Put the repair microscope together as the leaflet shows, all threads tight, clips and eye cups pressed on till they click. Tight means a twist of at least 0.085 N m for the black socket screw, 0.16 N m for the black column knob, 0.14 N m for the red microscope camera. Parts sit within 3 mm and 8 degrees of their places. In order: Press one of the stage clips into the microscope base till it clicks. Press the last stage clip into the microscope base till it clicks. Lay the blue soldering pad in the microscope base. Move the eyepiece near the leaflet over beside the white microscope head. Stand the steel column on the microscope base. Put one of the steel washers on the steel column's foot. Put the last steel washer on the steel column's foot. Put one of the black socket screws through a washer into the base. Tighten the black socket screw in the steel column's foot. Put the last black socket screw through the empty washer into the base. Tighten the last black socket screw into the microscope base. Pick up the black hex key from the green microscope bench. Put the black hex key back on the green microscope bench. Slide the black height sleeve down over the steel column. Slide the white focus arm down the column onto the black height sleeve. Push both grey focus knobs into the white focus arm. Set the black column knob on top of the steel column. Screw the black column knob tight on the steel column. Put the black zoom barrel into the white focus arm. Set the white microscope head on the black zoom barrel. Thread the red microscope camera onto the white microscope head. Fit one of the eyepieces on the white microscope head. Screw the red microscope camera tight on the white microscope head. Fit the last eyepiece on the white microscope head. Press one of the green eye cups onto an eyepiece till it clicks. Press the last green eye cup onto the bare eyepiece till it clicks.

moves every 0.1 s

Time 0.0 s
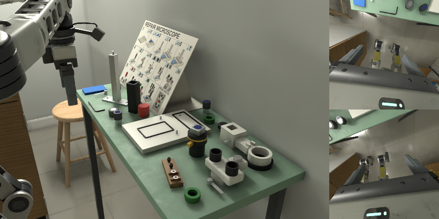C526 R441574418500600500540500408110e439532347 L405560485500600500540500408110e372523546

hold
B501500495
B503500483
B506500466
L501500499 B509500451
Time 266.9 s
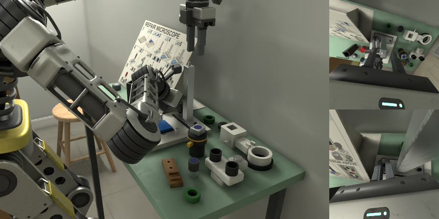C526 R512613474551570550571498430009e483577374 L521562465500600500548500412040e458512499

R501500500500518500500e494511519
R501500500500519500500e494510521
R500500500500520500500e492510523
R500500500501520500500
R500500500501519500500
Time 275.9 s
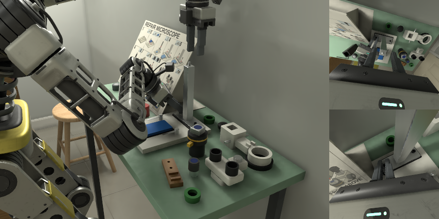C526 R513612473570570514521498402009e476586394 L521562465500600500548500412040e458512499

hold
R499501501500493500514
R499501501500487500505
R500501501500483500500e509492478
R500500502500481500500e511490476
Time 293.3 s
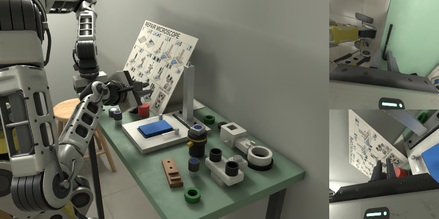C526 R485591470557523579539577449013e443593357 L434622492500600500588500548018e419536556

L500500500500500501482
hold
hold
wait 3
L500498500
L501497500
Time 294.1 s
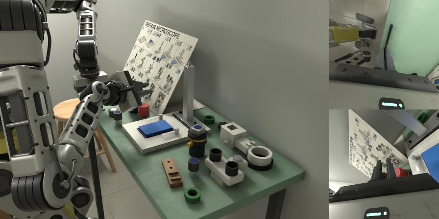C526 R485591470557523579539577449013e443593357 L434621492499600500588501548005e419536556

L501495501
L501493501
hold
L500498500
hold
L500500500
L500500500
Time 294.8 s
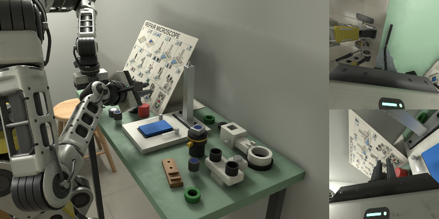C526 R485591470557523579539577449013e443593357 L435619492499600500588501548005e419535556

L502497500
L505493501
L509486502
L512480503500499500500
L516476503499497500500
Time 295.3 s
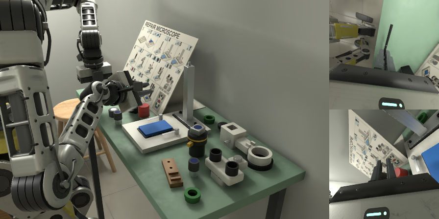C526 R485591470557523579539577449013e443593357 L439612493499600500587501549005e419531557

L520474503497495500500
L523473502496493500500
L523473500495491500500
L522475500494490500500
L520478500493489499500
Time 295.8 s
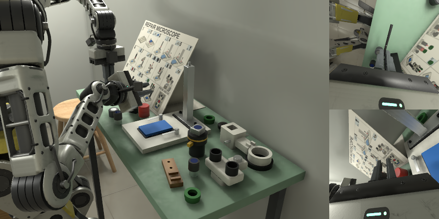C526 R485591470557523579539577449013e443593357 L451598494500600490579506562005e416523558

L518482499493488499500
L517484499493487500500
L517485498492487500500e495496502
L516485498492487500500e495494502
L516485499492487500500
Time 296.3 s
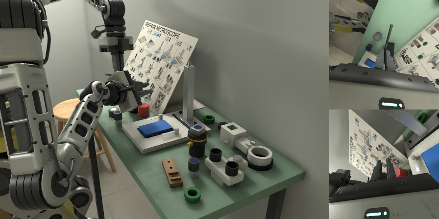C526 R485592470557523579539577449013e443592357 L460589493504597477561516577005e412520559

L517485499492487499500
L518485498492487499500
L517487498492487500500
L516490497492487500500
L516492496492487500500
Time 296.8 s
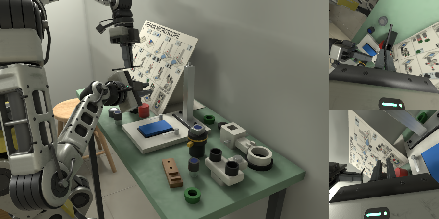C526 R485591470557523579539577449013e443593357 L469582492512593464541528587005e411520560

L516495496493487500500
L514499495493487500500
L514501494492487499500
L513503494492487499500
L513504494492487500500
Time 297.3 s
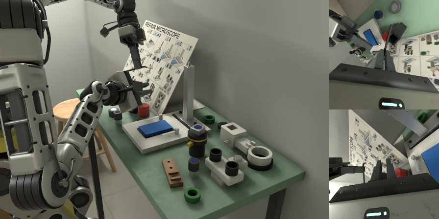C526 R485591470557523579539577449013e443593357 L477582489522587456519541589005e411523560

L513505493492487500500
L513505493492487499500
L513505494492487499500
L512505494492487500500e503503498
L513506494493488500500
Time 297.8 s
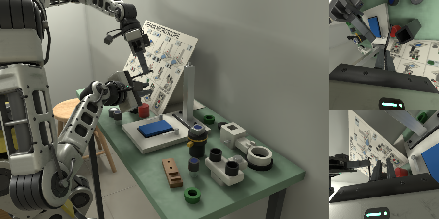C526 R485592470557523579539577449013e443593357 L484585485534580450497554584005e412526560

L513508492494490500500
L513513489495492500500
L512516486
L511517486
L508513490
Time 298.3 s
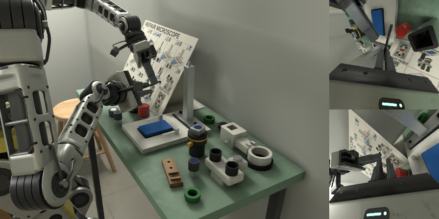C526 R485591470557523579539577449013e443593357 L491592478539577449490559580005e420531556

L504508494
hold
L501501499
hold
hold
R499501502
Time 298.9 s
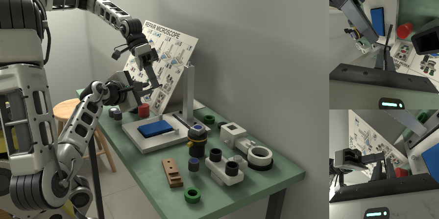C526 R485591470557523579539577449013e443593357 L492594477539577449490558581005e422532555

R499502504
R498504507
R498505508501500500500
R498505509
R499506508
